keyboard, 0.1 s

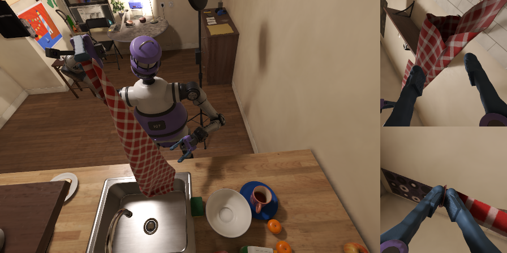R -250 191 357, 41 -28 -87, 12 96 -25, 1. L -117 782 452, -61 -21 -76, 46 69 -56, 62. Camera 1004, -5 78 63, 100 6 0

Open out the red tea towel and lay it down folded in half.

R> x1 L> a7 s2 q1 j6
